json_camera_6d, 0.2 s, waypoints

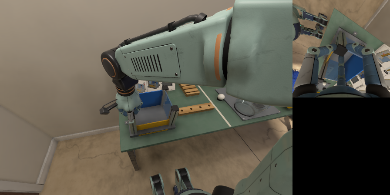R -66 76 470, 0 67 74, -20 -73 65, 30, tips 0 -22 146, 20 11 146, -21 13 146. Base. Head -12 48. Camera 574, 0 -67 -74
{"arm": {"position": [-0.066, 0.076, 0.470], "rotation": [-0.979, 0.150, -0.137, -0.203, -0.728, 0.655], "gripper": 0.030, "thumb": [0.000, -0.022, 0.146], "index": [0.020, 0.011, 0.146], "middle": [-0.021, 0.013, 0.146]}, "base": [0.000, 0.000, 0.000], "head": [-0.208, 0.838]}

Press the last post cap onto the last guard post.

{"arm": {"position": [-0.065, 0.077, 0.471], "rotation": [-0.979, 0.150, -0.137, -0.203, -0.728, 0.655], "gripper": 0.014, "thumb": [0.000, -0.008, 0.140], "index": [-0.002, 0.002, 0.135], "middle": [0.001, 0.003, 0.134]}, "base": [0.000, 0.000, 0.000], "head": [-0.205, 0.838]}
